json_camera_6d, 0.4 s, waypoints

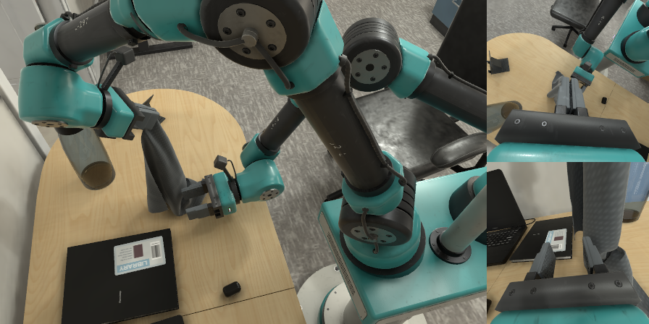R -128 99 898, -96 27 -11, -28 -75 60, 48. L -183 -85 724, 58 6 81, 61 62 -49, 2. Camera 862, 0 -62 -78
{"right": {"position": [-0.128, 0.099, 0.898], "rotation": [-0.078, -0.600, -0.796, -0.281, -0.753, 0.595], "gripper": 0.048}, "left": {"position": [-0.183, -0.085, 0.724], "rotation": [0.530, -0.783, -0.326, 0.615, 0.619, -0.489], "gripper": 0.002}}

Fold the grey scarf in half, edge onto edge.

{"right": {"position": [-0.170, 0.116, 0.892], "rotation": [-0.078, -0.601, -0.796, -0.272, -0.755, 0.597], "gripper": 0.048}, "left": {"position": [-0.184, -0.085, 0.724], "rotation": [0.530, -0.782, -0.327, 0.613, 0.620, -0.489], "gripper": 0.000}}
